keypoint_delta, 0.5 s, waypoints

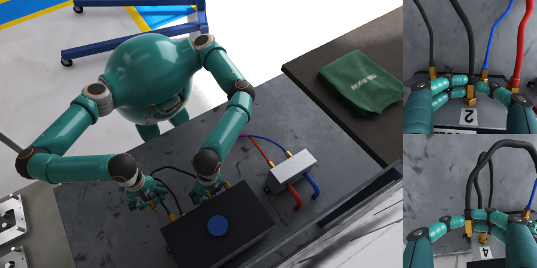R -203 858 263, 13 99 -9, 86 -7 51, 9, tips 0 -16 130, 12 9 130, -12 12 130. L -22 884 291, -1 100 -5, 87 3 49, 11, tips 0 16 130, 12 -11 130, -12 -13 130. Base. Camera 998, -4 86 52, 100 5 0

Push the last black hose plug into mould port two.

R516498508506500506490501496t500515492i500486491m500486492 L507457542519501512481500490t500510500i500487500m500489500 B500500500
